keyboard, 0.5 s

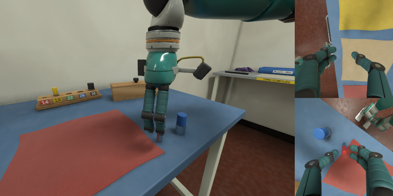R 26 139 226, -1 100 1, -31 1 -95, 28, tips 0 -23 146, 12 22 147, -12 22 147. L -408 84 -119, -2 100 -2, -52 0 85, 38, tips 0 28 146, 12 -27 147, -12 -27 146. Base. Head -31 20. Camera 1053, 0 34 94, 100 0 0

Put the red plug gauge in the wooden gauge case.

R> x19 thumb 0 6 0 index 0 -7 0 middle 0 -5 0
